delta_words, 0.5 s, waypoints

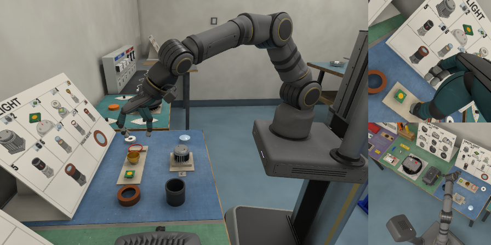R -124 264 457, 0 100 1, -100 0 0, 42, tips 13 12 104, 18 67 105, 3 67 105. Base. Camera 1256, 0 45 89, 100 0 0

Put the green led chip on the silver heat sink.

R left 43 down 83 away 12 ccw 2 open 1t500500499i500500500m500500500 B500500500
